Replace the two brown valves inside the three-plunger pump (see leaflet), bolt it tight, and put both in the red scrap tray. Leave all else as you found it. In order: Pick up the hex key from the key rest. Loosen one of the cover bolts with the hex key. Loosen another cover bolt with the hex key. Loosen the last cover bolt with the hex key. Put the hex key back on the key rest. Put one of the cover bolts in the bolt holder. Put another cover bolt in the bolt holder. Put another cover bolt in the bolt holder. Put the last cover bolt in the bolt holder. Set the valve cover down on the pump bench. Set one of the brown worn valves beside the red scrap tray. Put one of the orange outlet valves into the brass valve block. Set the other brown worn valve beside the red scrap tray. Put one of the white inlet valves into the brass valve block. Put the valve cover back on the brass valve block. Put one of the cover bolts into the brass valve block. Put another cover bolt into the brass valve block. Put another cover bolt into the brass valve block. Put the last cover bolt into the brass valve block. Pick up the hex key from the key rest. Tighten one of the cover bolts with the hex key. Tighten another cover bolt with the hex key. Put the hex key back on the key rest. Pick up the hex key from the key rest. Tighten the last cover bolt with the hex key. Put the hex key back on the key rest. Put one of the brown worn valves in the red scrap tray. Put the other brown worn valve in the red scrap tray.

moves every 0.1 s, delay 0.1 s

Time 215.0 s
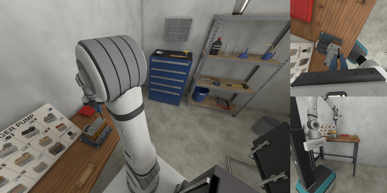C541 R425619349497600498599503514009e484521289 E449540

R499504500
R499503501
R500503501
R501504501
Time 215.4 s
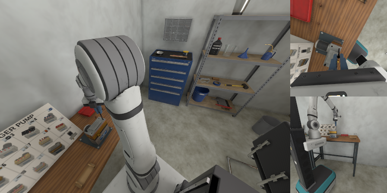C541 R425620350497600498599503514009e484521290 E449540

hold
hold
hold
R500502500
R500505500
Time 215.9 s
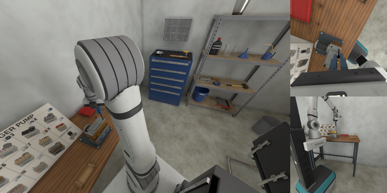C541 R425621350497600498599503514009e483521290 E449540

R500507500
R501507500
R501507501
R500506501
